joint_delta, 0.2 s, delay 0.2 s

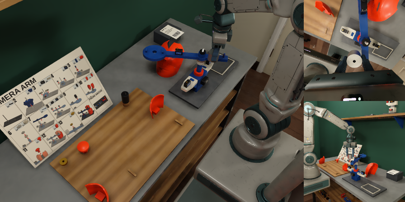R joints 22 -2 -8 124 0 58 -59, 355 -166 257, 0 1 -100, 49 -87 -1, 43. Torso joints 501. Base. Camera 50 613 946, 39 -49 -78, -78 -63 0

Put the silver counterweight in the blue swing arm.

R535526457449503527412490 B500500500
